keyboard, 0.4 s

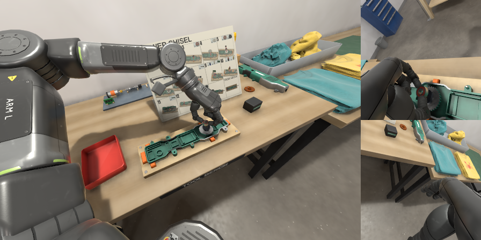R 409 174 -35, 0 100 0, 23 0 97, 96, tips 15 -12 123, 21 106 124, 4 106 125, -13 107 122, -28 104 102. L 57 310 279, 4 100 -4, -88 6 46, 7, tips 17 -31 107, 18 -61 108, 6 -45 62, -10 -43 56, -22 -42 51. Base. Head 29 35. Camera 378, -7 71 70, 100 10 0

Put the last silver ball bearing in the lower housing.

R> a1 L> d6 f7 w3 x7
